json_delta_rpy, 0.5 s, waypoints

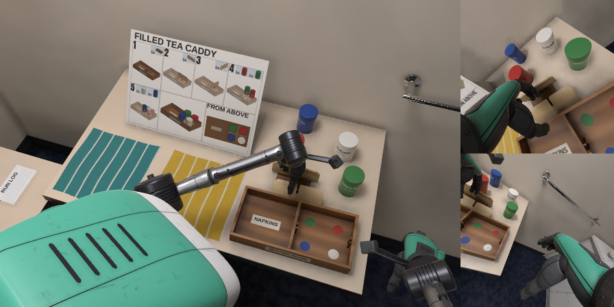R 429 -343 196, 0 0 -100, 100 0 0, 96, tips 15 -12 123, 21 106 124, 4 106 125, -13 107 122, -28 104 102. L 569 -39 85, -25 -6 -97, -94 -22 26, 60, tips 15 -9 124, 24 -84 125, 6 -84 126, -10 -40 66, -21 -39 59. Base. Camera -27 -194 1072, 49 29 -82, 51 -86 0

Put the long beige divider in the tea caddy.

{"left": {"position": {"x": -3.8, "y": -0.4, "z": -38.0}, "thumb": {"thumb_x": 0.1, "thumb_y": -0.6, "thumb_z": 0.0}, "index": {"index_x": 0.0, "index_y": -0.1, "index_z": 0.0}, "middle": {"middle_x": 0.0, "middle_y": -0.1, "middle_z": 0.0}, "little": {"little_x": 0.2, "little_y": 0.0, "little_z": 0.1}}}
